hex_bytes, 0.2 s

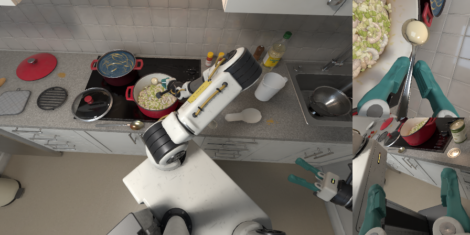R 376 514 83, -71 32 63, 70 32 63, 72. L -65 665 555, -52 50 69, -6 -83 55, 5. Camera 1766, 0 89 46, 100 0 0

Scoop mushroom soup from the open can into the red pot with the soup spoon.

8008008008008008000008027FC7FD7FE810302FF8
